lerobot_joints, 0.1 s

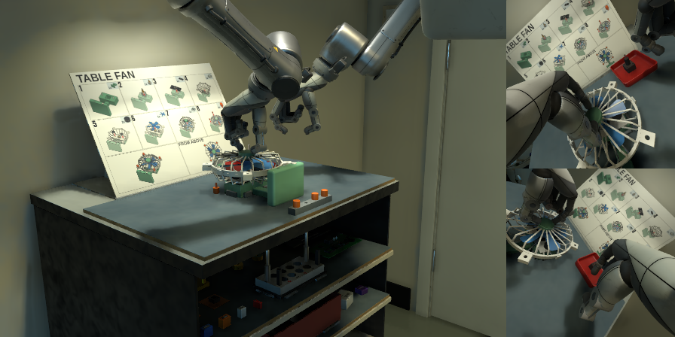R joints 80 57 -122 99 9 -13 93, 647 -196 113, 0 1 -100, 79 61 1, 22, tips 15 24 122, 17 78 123, 7 47 80, -11 44 71. L joints 83 23 -114 100 35 -68 128, 625 -27 99, 2 -1 -100, -99 -13 -2, 15, tips 16 -29 122, 18 -71 124, 7 -48 69, -11 -46 61. Torso joints 835. Camera -245 675 346, 75 -62 -25, -64 -77 -2
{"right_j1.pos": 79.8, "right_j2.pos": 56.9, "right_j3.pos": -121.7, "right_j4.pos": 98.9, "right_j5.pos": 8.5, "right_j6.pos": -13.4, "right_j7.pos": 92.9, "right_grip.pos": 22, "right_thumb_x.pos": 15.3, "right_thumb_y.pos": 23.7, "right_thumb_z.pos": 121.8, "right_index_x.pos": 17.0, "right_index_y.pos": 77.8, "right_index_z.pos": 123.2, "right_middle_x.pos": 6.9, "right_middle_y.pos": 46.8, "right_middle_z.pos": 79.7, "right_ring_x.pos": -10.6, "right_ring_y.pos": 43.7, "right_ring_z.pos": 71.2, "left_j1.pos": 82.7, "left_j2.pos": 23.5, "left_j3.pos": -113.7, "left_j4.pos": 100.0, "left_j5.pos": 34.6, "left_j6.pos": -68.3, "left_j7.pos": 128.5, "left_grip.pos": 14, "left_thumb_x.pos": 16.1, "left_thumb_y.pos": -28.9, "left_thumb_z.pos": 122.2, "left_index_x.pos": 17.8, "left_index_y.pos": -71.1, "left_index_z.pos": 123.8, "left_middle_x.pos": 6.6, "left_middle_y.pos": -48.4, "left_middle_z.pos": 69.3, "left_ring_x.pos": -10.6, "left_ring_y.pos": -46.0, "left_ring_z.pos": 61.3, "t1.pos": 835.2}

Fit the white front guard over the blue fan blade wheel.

{"right_j1.pos": 79.8, "right_j2.pos": 56.9, "right_j3.pos": -121.7, "right_j4.pos": 98.9, "right_j5.pos": 8.5, "right_j6.pos": -13.4, "right_j7.pos": 92.9, "right_grip.pos": 22, "right_thumb_x.pos": 15.5, "right_thumb_y.pos": 23.6, "right_thumb_z.pos": 121.9, "right_index_x.pos": 17.0, "right_index_y.pos": 77.9, "right_index_z.pos": 123.2, "right_middle_x.pos": 6.9, "right_middle_y.pos": 46.9, "right_middle_z.pos": 79.4, "right_ring_x.pos": -10.6, "right_ring_y.pos": 43.7, "right_ring_z.pos": 71.3, "left_j1.pos": 82.7, "left_j2.pos": 23.4, "left_j3.pos": -113.6, "left_j4.pos": 100.0, "left_j5.pos": 34.8, "left_j6.pos": -68.6, "left_j7.pos": 128.6, "left_grip.pos": 14, "left_thumb_x.pos": 16.1, "left_thumb_y.pos": -27.9, "left_thumb_z.pos": 122.2, "left_index_x.pos": 17.8, "left_index_y.pos": -71.1, "left_index_z.pos": 123.8, "left_middle_x.pos": 6.7, "left_middle_y.pos": -47.9, "left_middle_z.pos": 69.6, "left_ring_x.pos": -10.6, "left_ring_y.pos": -46.2, "left_ring_z.pos": 61.5, "t1.pos": 835.2}
